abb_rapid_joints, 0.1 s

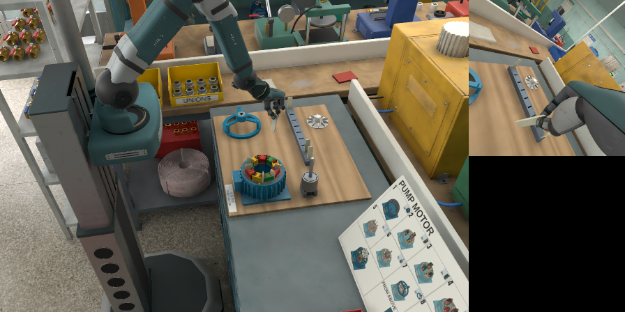R joints -18 40 122 -23 -9, 548 172 198, 9 -7 -99, 90 43 6, 0, tips 16 39 124, 16 53 125, 6 45 63. Torso joints 859. Base. Camera 250 -994 1113, 9 73 -68, 99 -15 -4
MoveAbsJ [-18.4,40.4,121.9,-22.9,-8.8], vmax, fine, tool0;
g_MoveTo 0.0;
Set_thumb [16.5,38.7,123.7];
Set_index [16.4,53.0,125.2];
Set_middle [6.5,45.0,62.9];
Set_torso [858.8];
Set_base [0.0,0.0,0.0];

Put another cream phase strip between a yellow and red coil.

MoveAbsJ [-12.2,35.1,131.4,-26.7,-4.1], vmax, fine, tool0;
Set_thumb [16.5,47.0,120.8];
Set_index [17.5,44.2,121.9];
Set_middle [6.4,44.5,63.0];
Set_base [0.1,0.0,0.0];
